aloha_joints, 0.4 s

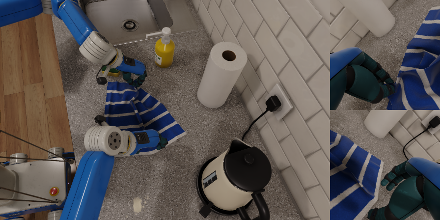R joints 58 59 -56 117 -135 74 -117, 582 -129 46, 5 1 -100, 99 14 5, 52, tips 15 14 125, 21 81 126, 4 81 126. L joints 57 52 -54 115 42 -85 70, 580 120 41, 1 0 -100, -100 -3 -1, 0, tips 15 -41 123, 20 -55 126, 4 -52 123. Torso joints 597. Base. Camera 528 -405 829, 15 45 -88, 98 -20 7
[1.002, 0.911, -0.940, 2.006, 0.734, -1.486, 1.219, 0.00, 0.015, -0.041, 0.123, 0.020, -0.055, 0.126, 0.004, -0.052, 0.123, 1.012, 1.021, -0.975, 2.039, -2.353, 1.295, -2.051, 0.54, 0.015, 0.014, 0.125, 0.021, 0.081, 0.126, 0.004, 0.081, 0.126, 0.597, 0.000, 0.000, 0.000]

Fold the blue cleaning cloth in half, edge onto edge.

[1.093, 0.929, -0.899, 2.009, 0.838, -1.548, 1.203, 0.00, 0.018, -0.060, 0.115, 0.020, -0.039, 0.119, 0.004, -0.048, 0.122, 1.029, 1.075, -0.941, 2.072, -2.273, 1.315, -2.071, 0.54, 0.015, 0.013, 0.125, 0.021, 0.081, 0.125, 0.004, 0.081, 0.126, 0.597, 0.000, 0.000, 0.000]
